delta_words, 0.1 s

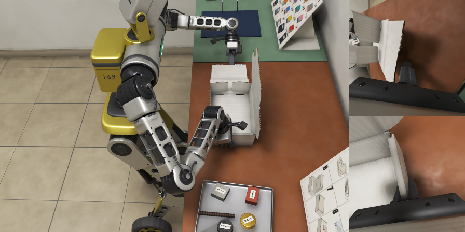R 137 1201 941, 35 93 12, -7 16 -99, 9. L 174 1188 1347, -6 67 -74, 5 74 67, 0. Base. Camera 1221, -6 74 67, 100 7 0

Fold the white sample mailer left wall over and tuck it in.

R right 2 down 1 tipright 1 close 2 L left 1 up 2 near 8 B500500500
